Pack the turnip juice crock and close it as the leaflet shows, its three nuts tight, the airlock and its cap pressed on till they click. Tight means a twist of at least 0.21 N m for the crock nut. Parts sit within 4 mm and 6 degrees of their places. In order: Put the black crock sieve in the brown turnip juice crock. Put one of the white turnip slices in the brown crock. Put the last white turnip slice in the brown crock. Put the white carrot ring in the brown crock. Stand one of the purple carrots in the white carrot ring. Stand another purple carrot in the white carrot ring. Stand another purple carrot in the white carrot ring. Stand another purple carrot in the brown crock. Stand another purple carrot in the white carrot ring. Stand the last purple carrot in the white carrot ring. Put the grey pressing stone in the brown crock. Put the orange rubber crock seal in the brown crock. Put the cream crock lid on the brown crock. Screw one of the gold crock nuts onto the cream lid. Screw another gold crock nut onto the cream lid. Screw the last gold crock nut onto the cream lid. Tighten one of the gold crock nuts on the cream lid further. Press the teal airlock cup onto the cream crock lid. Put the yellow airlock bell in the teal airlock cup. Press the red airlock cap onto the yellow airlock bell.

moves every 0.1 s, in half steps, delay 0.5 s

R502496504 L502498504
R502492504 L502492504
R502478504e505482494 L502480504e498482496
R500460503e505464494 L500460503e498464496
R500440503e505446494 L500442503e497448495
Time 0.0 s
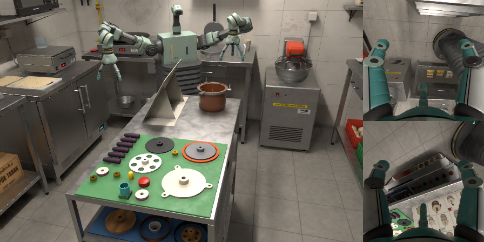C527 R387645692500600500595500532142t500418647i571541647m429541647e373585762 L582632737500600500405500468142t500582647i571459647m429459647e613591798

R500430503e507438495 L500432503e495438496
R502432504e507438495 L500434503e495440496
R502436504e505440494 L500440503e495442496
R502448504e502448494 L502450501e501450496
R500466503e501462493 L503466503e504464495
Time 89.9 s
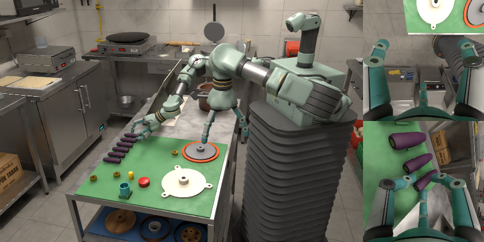C527 R438683575421561504474461588036t500474647i522513647m478513646e520608621 L530615460500600500474500597142t500582647i571459647m429459647e589574426

R503498500t500503499i496498498m504498498
Rt500508496i489494494m511493494
Rt500514493i484491490m518488489
Rt500515493i485491491m517487490
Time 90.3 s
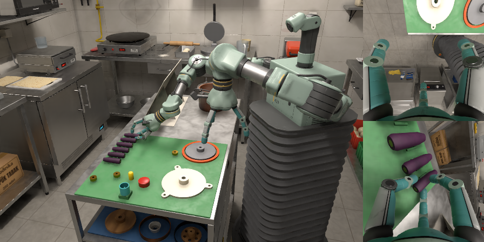C527 R438683575421561504474461588029t500478647i519511647m480511647e520609621 L530615460500600500474500597142t500582647i571459647m429459647e589574426

Rt500514493i487492492
Rt500509496i494496497m511490494
Rt500510495i493495496m513488493
Rt500509496i495497497m510489494
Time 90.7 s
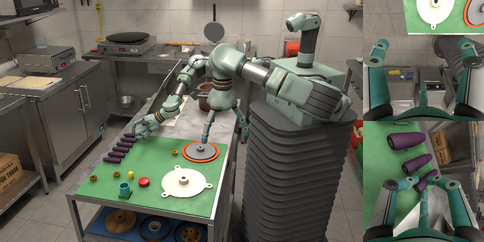C527 R438683575421561504474461588020t500481646i512507644m483512646e520609621 L530615460500600500474500597142t500582647i571459647m429459647e589574426

Rt500510495i494496496m512488493
R503484500t500513494i491495495m515486491
R504456498t500509496i495497498m511488494
R506420499493502496500m510488494
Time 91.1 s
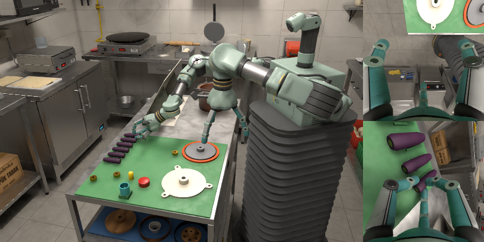C527 R438683575421561504474461588018t500481646i510506643m483512645e520609621 L530615460500600500474500597142t500582647i571459647m429459647e589574426

R510386503481504492500
R521364507470508486500t500510495m510488493 L504498501
R533354507464510484500e532414552
R551356508463512482500t500511495m511487493
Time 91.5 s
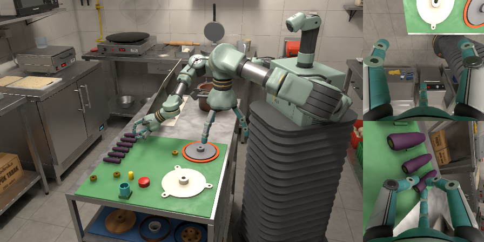C527 R438682575421561504474461588018t500481646i510506643m483511646e520609621 L530615460500600500474500597142t500582647i571459647m429459647e589574426

R566366511464512481500t500512494i494497496m513486491
R585382513465514479500t500514493i492496495m515484489
R605400517465514479500t500515493
R623422518467514478500m515483489
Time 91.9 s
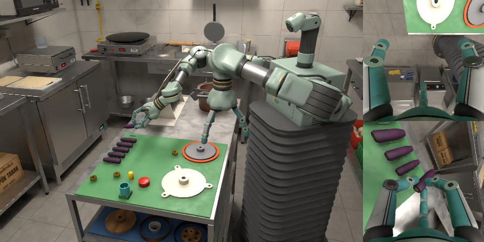C527 R440665575424565500475471593017t500481646i509505643m483511646e522599626 L530615460500600500474500597142t500582647i571459647m429459647e589574426

R636446521467514478500
R643466524468514476500
R645484528469516475500
R643492537469516475500e568520584
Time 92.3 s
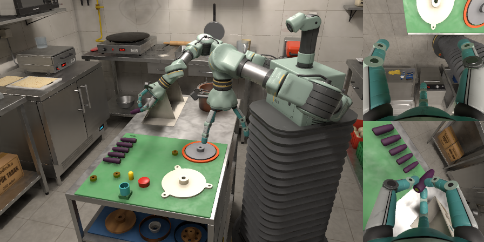C527 R451644577431572491480493598017t500481646i508505642m483510646e530586637 L530615460500600500474500597142t500582647i571459647m429459647e589574426

R640498547470518473500e574528584
R635498562470518473500i494497497m515483489e587542592
R628498577472518472500e597556593
R618496592473518470500
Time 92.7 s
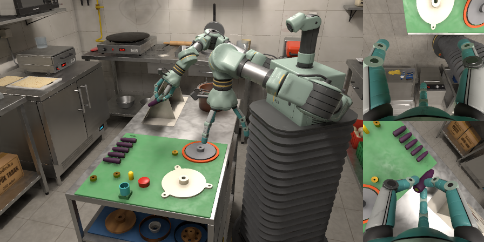C527 R472635580440577481488514598016t500481646i508505642m483510646e540582651 L530615460500600500474500597142t500582647i571459647m429459647e589574426

R610498603473518470500
R602500612474518468500
R595502617476518470500t499515492i495498497m515482488
R590502620477518468500
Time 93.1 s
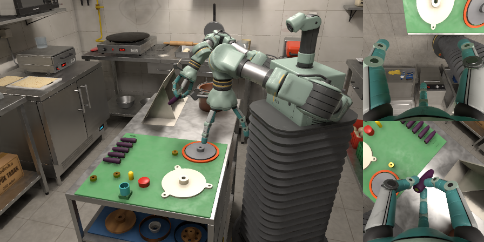C527 R495635588449582473501531595016t500481646i508505642m483510646e552586666 L530615460500600500474500597142t500582647i571459647m429459647e589574426

R585500624478518467500
R578500629478518467500
R571498634480518465500t499515493i496498498m515482489e578576509
R564498636482520465500e566556505
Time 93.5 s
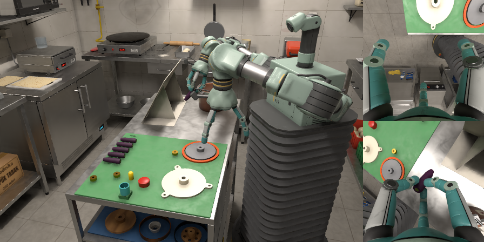C527 R513634605460585465516544588016t500481646i508505642m483510646e571600682 L530615461500600500474500597142t500582647i571459647m429459647e589574426

R562496636482520465500e553532502
R557506635484520463500e550516502
R554520633484518463500t499515492i497499498m515482488
R545548612487516466500
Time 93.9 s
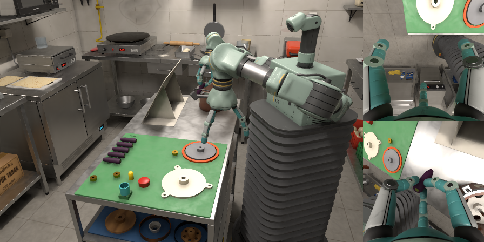C527 R526635626471586457533551580016t500481645i508505642m482510646e589618688 L530615461500600500474500597142t500582647i571459647m429459647e589574426

R532580578490514471500
R518592544497510479500t499514493i498499499
R509582520e517526496
R504554508501504496500e508520496
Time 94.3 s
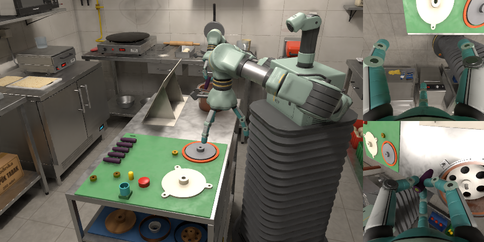C527 R535635648483585451551551570016t500481645i508505642m482510646e600626689 L530615461500600500474500597142t500582647i571459647m429459647e589574426

R502528501501502498500
hold
hold
Rt499514493i499499500
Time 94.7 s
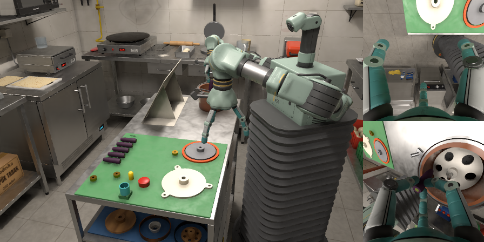C527 R540647660492584447563546563016t500481645i508505642m482510646e608627689 L530615461500600500474500597142t500582647i571459647m429459647e589574426

hold
hold
R501500498501500493500t499515493
R501504498501498486500t499515493
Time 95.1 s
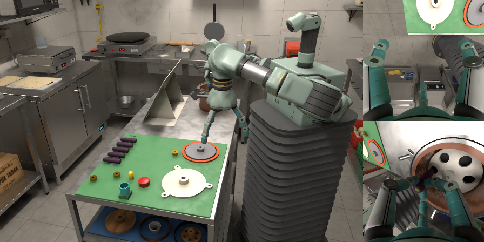C527 R540653661493584447564545562016t500481645i508505642m482510646e609630689 L530615460500600500474500597142t500582647i571459647m429459647e589575426

R503518497500498484500t499514493
R503532497500498487500t499515493i499499500m516482488
R504546495t499515493
R504550495t499515493e501520496
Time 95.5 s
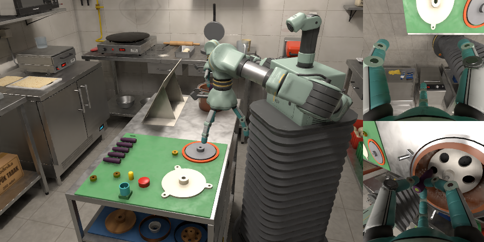C527 R540653661493585447564544562017t500481645i508505643m482510646e609630689 L530615461500600500474500597142t500582647i571459647m429459647e589574426

R504548495t499515493
R504544495t499515493
R503536497t499515493
R501528496t499515493
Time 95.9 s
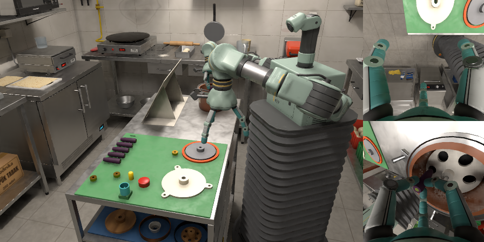C527 R540657661500585447567539563017t500481645i508505643m482510646e607628689 L530615460500600500474500597142t500582647i571459647m429459647e589574426

R500516497t499515493
R501506498t499515492
Rt499515492
Rt499515493
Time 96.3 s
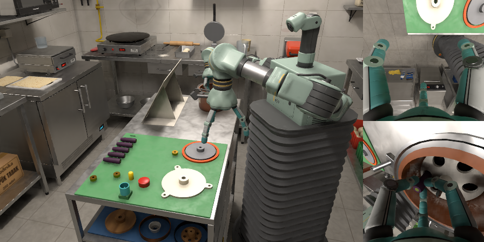C527 R540665660501585447567538563017t500481645i508505643m482510646e608631688 L530615461500600500474500597142t500582647i571459647m429459647e589574426

Rt499514493
Rt499514493
Rt499514493
R503498497t499515493
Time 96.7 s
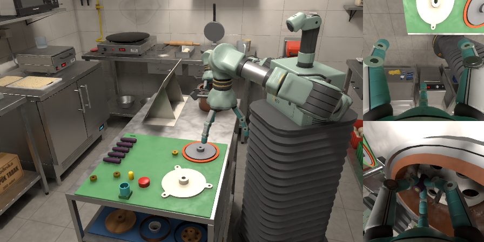C527 R540668660501585447567538563017t500481645i508505643m482510646e609632688 L530615461500600500474500597142t500582647i571459647m429459647e589574426

Rt499507497i500499500m509491495
R504496495t500499500i499500500m501500500
Rt500499500i501501500m499501500
Rt500498500i502502500m497501500
hold
Ri502501500
hold
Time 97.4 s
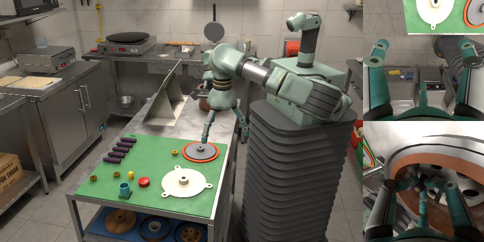C527 R540668660501585447567538563017t500480646i509505643m483510646e609632688 L530615461500600500474500597142t500582647i571459647m429459647e589574426

Rt500501500m501499500
hold
hold
R503480500
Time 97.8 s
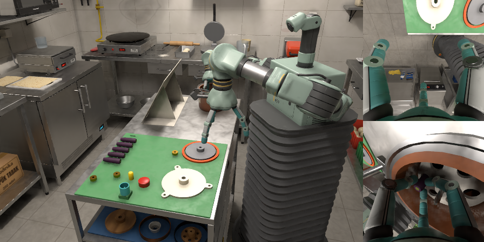C527 R540668659501585447567538563022t500478646i510506643m480512646e609632688 L530615461500600500474500597142t500582647i571459647m429459647e589574426

R504456501
R503420500502496507500t500499499i501501500m499500499e488478505
R499386494506492518500t500498500i507504502m498501500e485474506
R486374473508486528500t500497501i509505503e475474505
R472382443513482534500i508505503m498501501e456478503
R454414411514480537500t500498501i505503502m499501501
